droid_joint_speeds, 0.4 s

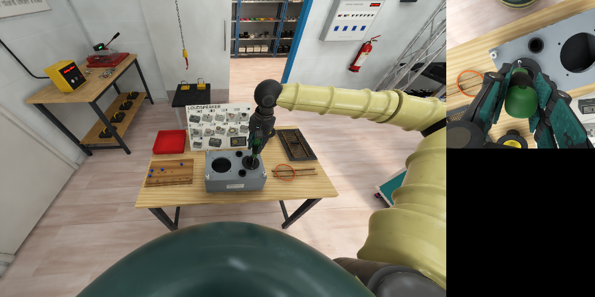R joints 100 57 87 131 -82 -92 -67, 548 -188 314, 0 -1 -100, 63 77 -1, 31. Torso joints 750. Base. Head -5 48. Camera 128 -8 776, 67 -6 -74, -9 -100 0

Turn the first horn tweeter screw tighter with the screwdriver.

[0.07, -0.02, -0.08, -0.02, 0.01, 0.03, 1.91, 1.00, -0.002, 0.000, 0.000, 0.000, 0.00, 0.00]
